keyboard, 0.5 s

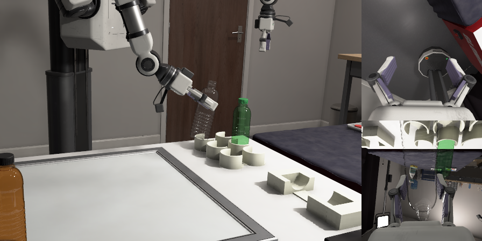R 96 264 1227, 84 54 5, -16 16 97, 54. L 357 148 1794, 0 100 0, -35 0 -94, 96. Camera 444, 1 25 97, 100 -4 0

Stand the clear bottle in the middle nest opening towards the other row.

R> d40 f13 w49 i10 q1 l9 x2
